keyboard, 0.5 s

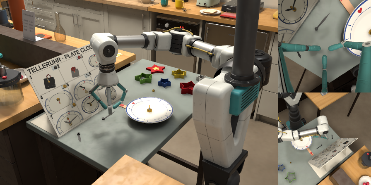R -125 665 1000, 1 100 0, 92 -1 -39, 27, tips 0 -20 167, 17 10 167, -17 10 167. Camera 728, 0 49 87, 100 1 0

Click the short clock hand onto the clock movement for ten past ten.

> a80 f1 s34 q38 x1
